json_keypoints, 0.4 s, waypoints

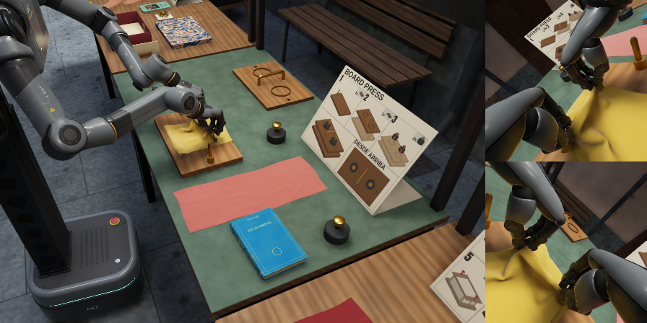R 590 -168 75, 8 5 -100, 86 51 10, 0, tips 16 47 120, 24 58 124, 6 58 123, -13 54 121. L 562 -60 79, 9 -2 -100, -96 27 -10, 0, tips 16 -38 124, 24 -51 125, 6 -51 125, -13 -48 121. Base. Camera 377 -1291 899, 21 73 -65, 96 -29 -1
{"right": {"points": [580.3, -173.3, 194.3, 581.6, -172.7, 73.9, 598.7, -162.6, 75.8], "thumb": [16.2, 46.6, 120.4], "index": [24.5, 57.5, 123.9], "middle": [5.6, 57.7, 123.4], "ring": [-13.2, 53.5, 121.0]}, "left": {"points": [550.4, -56.9, 198.1, 552.0, -57.0, 77.7, 571.1, -62.4, 79.6], "thumb": [15.8, -38.5, 124.0], "index": [23.8, -51.3, 125.2], "middle": [5.6, -50.9, 125.0], "ring": [-12.6, -47.9, 120.5]}, "base": [0.0, 0.0, 0.000]}

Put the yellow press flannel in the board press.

{"right": {"points": [568.2, -174.5, 184.5, 569.5, -174.4, 64.1, 586.6, -164.3, 66.0], "thumb": [21.5, 70.8, 107.2], "index": [23.5, 39.5, 115.7], "middle": [5.6, 48.9, 119.5], "ring": [-13.3, 54.4, 121.0]}, "left": {"points": [539.1, -57.6, 186.6, 540.5, -57.9, 66.2, 559.7, -63.3, 68.1], "thumb": [22.7, -76.0, 103.6], "index": [21.8, -27.4, 113.0], "middle": [5.6, -39.1, 118.3], "ring": [-12.2, -47.9, 120.5]}}
